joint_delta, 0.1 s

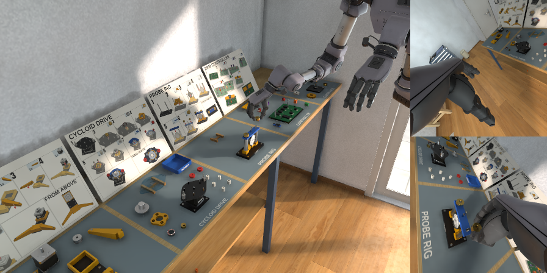R joints -11 16 103 -6 -62 39, 416 -403 159, -1 1 -100, 86 -51 -1, 19, tips 15 29 124, 22 63 126, 5 63 125, -12 43 56, -28 40 51. L joints 26 -15 124 164 111 171, 510 96 453, 0 1 -100, -100 0 0, 96, tips 15 12 123, 26 -105 124, 5 -106 125, -16 -106 122, -40 -102 103. Torso joints 801. Base. Camera 1461 536 911, -52 -67 -52, -78 63 -3

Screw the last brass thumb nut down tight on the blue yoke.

R514490469494520493485t501508498i500495499m500497499r500500500l500499501 L500501499501501501500 B500500500
